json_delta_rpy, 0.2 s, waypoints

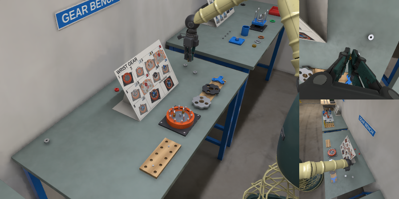R 676 -580 135, 1 0 -100, -47 -88 -1, 7. Base. Camera 569 972 1019, 18 -76 -62, -98 -22 -1

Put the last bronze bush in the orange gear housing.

{"arm": {"position": {"x": -16.7, "y": 38.9, "z": 1.8}, "rotation": {"roll": -0.1, "pitch": 0.5, "yaw": 3.3}, "grip": 0.06}}
